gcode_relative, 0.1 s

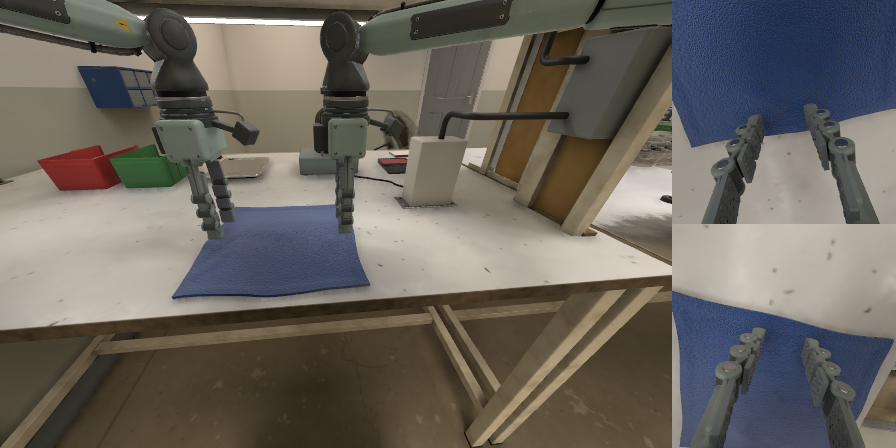R 511 -59 44, 0 0 -100, -100 2 0, 43. L 515 156 44, 0 0 -100, -100 3 0, 46. Head -6 31. Camera 157 -9 237, 86 -9 -51, -10 -99 0

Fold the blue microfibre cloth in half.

T1 G91 G1 X-0.5 Y-0.2 Z-6.3
T2 G91 G1 X0.4 Y-0.5 Z-5.8
